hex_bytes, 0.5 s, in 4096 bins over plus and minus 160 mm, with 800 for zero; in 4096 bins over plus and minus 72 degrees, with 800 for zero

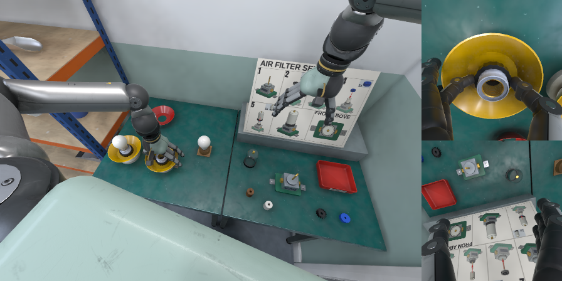R 272 380 359, 0 100 0, -93 0 37, 126, tips 0 -75 145, 23 74 147, 0 74 147, -23 74 147. L -204 640 354, 0 100 0, -100 0 10, 51, tips 0 37 145, 23 -80 144, 0 -32 146, -23 -81 144. Base. Camera 1493, 0 82 57, 100 0 0

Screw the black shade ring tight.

80080080080080080000080080080080080080080080080080080080081280F8047FD805D00B5B80080080080081980180080080080081C809800800800
